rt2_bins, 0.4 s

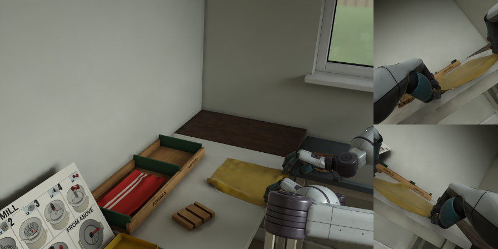R 705 -272 865, 70 6 -71, 71 6 71, 0, tips 22 45 154, 30 63 155, 6 62 154. L 698 -25 865, 70 -6 -71, -70 6 -71, 0, tips 21 -45 155, 30 -64 155, 6 -63 156. Base. Camera 339 1370 1803, 43 -81 -41, -88 -48 1

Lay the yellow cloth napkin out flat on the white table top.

0 129 128 130 128 128 128 255 128 132 126 128 126 126 128 126 128 129 128 130 128 128 128 254 129 123 126 127 131 126 128 130 127 128 128 128
